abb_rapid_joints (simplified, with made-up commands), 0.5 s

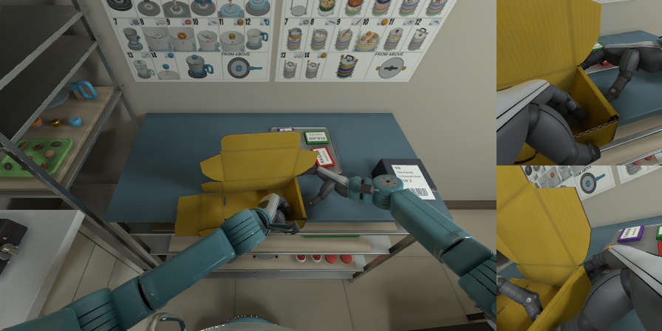R joints 29 31 -39 59 124 -51 -28, 473 -144 43, -27 86 -44, 96 29 -1, 85, tips 17 -3 124, 22 97 126, 4 96 125. L joints 19 6 -58 94 -3 -56 80, 391 -106 33, -3 -57 -82, -99 -7 8, 41, tips 15 -19 125, 21 -74 125, 4 -75 125. Torso joints 392. Base. Head 0 52. Camera 117 0 621, 62 0 -79, 0 -100 0
T_ROB_R: MoveAbsJ [29.2,31.2,-39.5,58.5,123.9,-51.2,-28.4], v10, fine, tool0;
T_ROB_R: g_MoveTo 84.6;
T_ROB_R: Set_thumb [16.8,-2.9,124.4];
T_ROB_R: Set_index [21.5,97.0,125.7];
T_ROB_R: Set_middle [4.4,96.4,125.3];
T_ROB_L: MoveAbsJ [19.1,5.5,-57.5,94.1,-3.1,-55.9,80.2], v10, fine, tool0;
T_ROB_L: g_MoveTo 40.9;
T_ROB_L: Set_thumb [15.3,-18.6,124.5];
T_ROB_L: Set_index [21.1,-73.9,125.4];
T_ROB_L: Set_middle [4.0,-75.1,125.2];
Set_torso [391.6];
Set_base [0.0,0.0,0.0];
Set_head [0.0,52.0];

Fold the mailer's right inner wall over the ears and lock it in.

T_ROB_R: MoveAbsJ [29.1,30.7,-39.3,57.7,124.0,-51.1,-29.0], v10, fine, tool0;
T_ROB_R: g_MoveTo 82.5;
T_ROB_R: Set_thumb [16.5,-0.6,124.7];
T_ROB_R: Set_index [20.5,97.0,124.7];
T_ROB_R: Set_middle [4.4,96.8,126.0];
T_ROB_L: MoveAbsJ [18.9,4.9,-57.9,93.3,-5.5,-56.9,80.4], v20, fine, tool0;
T_ROB_L: g_MoveTo 45.0;
T_ROB_L: Set_thumb [15.4,-17.8,124.5];
T_ROB_L: Set_index [21.9,-78.4,125.3];
T_ROB_L: Set_middle [4.1,-76.0,125.1];
Set_head [0.1,52.0];
